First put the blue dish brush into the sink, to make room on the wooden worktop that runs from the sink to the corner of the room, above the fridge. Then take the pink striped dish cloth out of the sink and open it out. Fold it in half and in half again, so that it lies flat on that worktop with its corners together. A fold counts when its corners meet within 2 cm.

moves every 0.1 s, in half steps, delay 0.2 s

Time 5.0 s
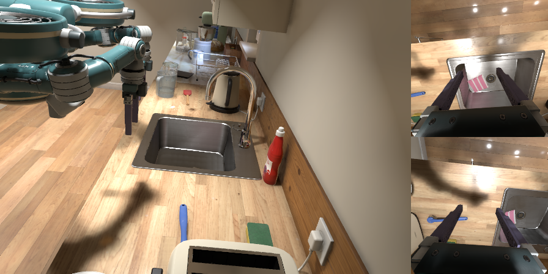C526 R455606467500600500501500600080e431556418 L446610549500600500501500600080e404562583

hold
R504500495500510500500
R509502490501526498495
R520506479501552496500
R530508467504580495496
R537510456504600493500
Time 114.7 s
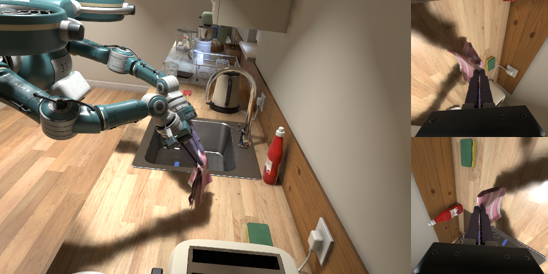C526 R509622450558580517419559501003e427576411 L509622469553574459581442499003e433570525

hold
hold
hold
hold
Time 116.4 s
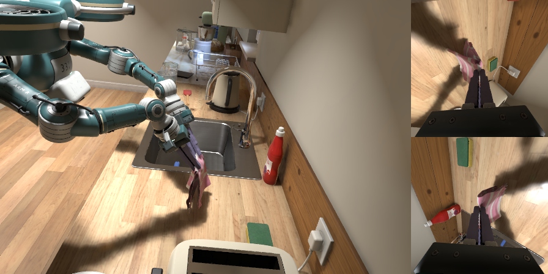C526 R507626450558580516419558501003e426578410 L507626469553574459581441499003e433571527

R442526501501500504500 L442526501500500500500
R440526500500500506500 L440526500
R437530502 L438530500
R439534502499500504500 L437534502
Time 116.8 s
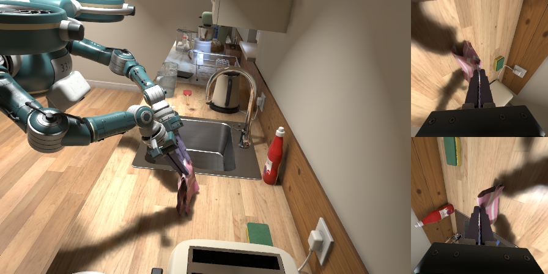C526 R498632450556581517417556501003e421582405 L498632469553574459581441499003e432574535

R440538500499500504500e476514475 L438536500e487524524
R440540500500500506500 L442540501e486528519
R442542501500500506500 L442544499e484532514
R442546501500500506500 L444546501e480536513
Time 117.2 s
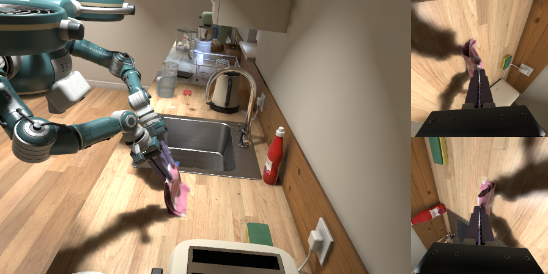C526 R486639450553583516416554501003e416586400 L486639469553574459581441499003e429579541

R444548499 L444546501e478538511
R446546500501500504500 L446546502e477538508
R446544502500500506500 L446544500e476538506
R449540503 L449540498e478532504
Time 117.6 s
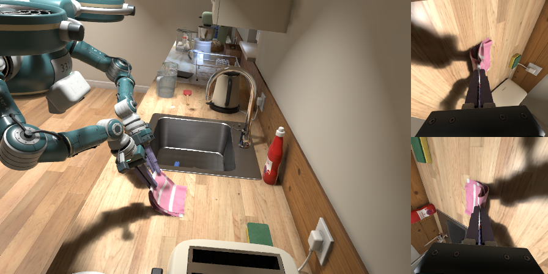C526 R474647450550585517414551501003e411589396 L475647469553574459581441499003e426585544

R456538501 L454534500
R461534500 L460530502
R465530501 L465528501
R471522500e475518499 L473522501
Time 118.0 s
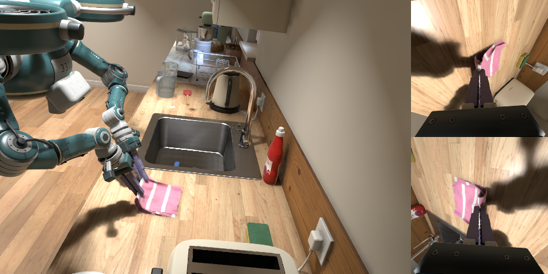C526 R465655450548586517413549501003e406593395 L465655469553574459581441499003e422592545

R481516501e479518501 L482514499
R490508499 L492506500
hold
hold
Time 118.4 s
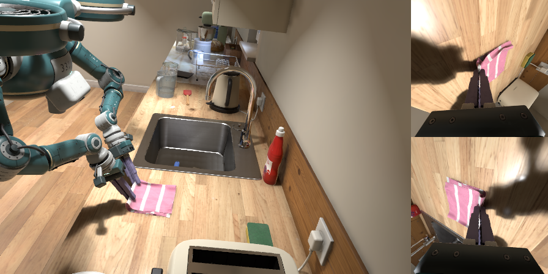C526 R459660450548586517413548501003e402596394 L459659469553574459581441499003e419595545

hold
R500498500500500500517
hold
R502496501
hold
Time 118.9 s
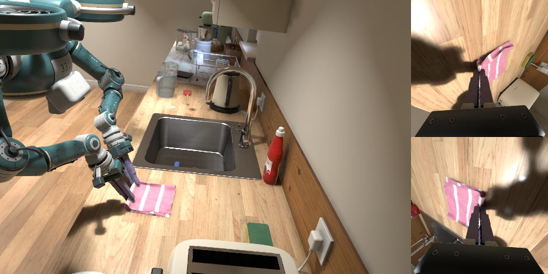C526 R458660450548586517413549501003e401596394 L459660469553574459581441499003e418596545

hold
R500500500499500502504
R499498498502498509500
R497496495505498518505
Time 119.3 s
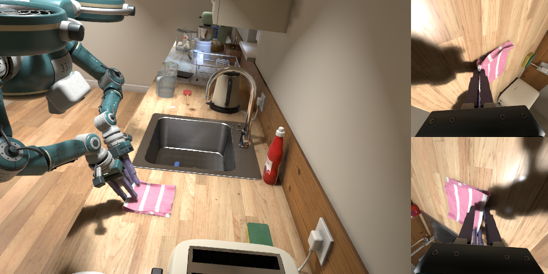C526 R459660450548586517413549501023e401596394 L459660469553574459581441499003e419596545

R496492491508496531500
R495492488511496542503
R496492484512498547500 L500500500
R498494483513498549503
